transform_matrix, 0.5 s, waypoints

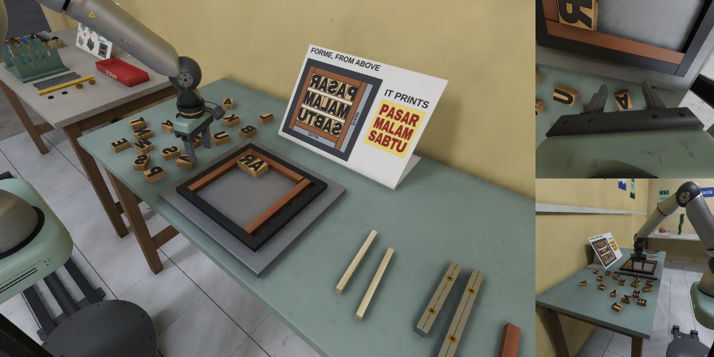R 506 -109 75, 1 0 -100, -96 -29 -1, 62. Base. Camera 113 -730 587, 55 51 -66, 67 -74 -1
matrix: 0.295 -0.956 0.007 0.506 -0.956 -0.295 0.001 -0.109 0.002 -0.007 -1.000 0.075; gripper: 0.062
base: 0.000 0.000 0.000

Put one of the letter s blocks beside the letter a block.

matrix: 0.612 -0.791 0.004 0.402 -0.791 -0.612 -0.003 0.049 0.004 -0.001 -1.000 0.063
